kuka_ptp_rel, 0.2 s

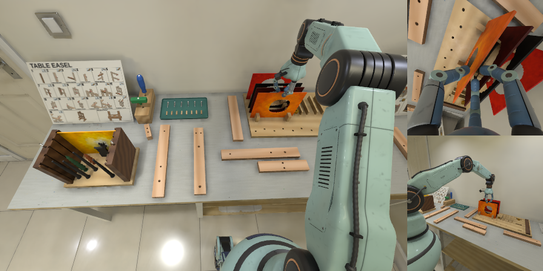R joints 10 51 53 1 70 -14, 649 -114 195, 1 0 -100, 100 6 1, 23, tips 0 -20 147, 16 9 146, -17 10 146. Torso joints 302. Base. Camera 40 213 742, 54 3 -84, 5 -100 0

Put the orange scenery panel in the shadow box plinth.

PTP_REL {A1 0.03, A2 0.23, A3 0.66, A4 0.01, A5 -0.88, A6 -0.05}
GRIP(23.1)
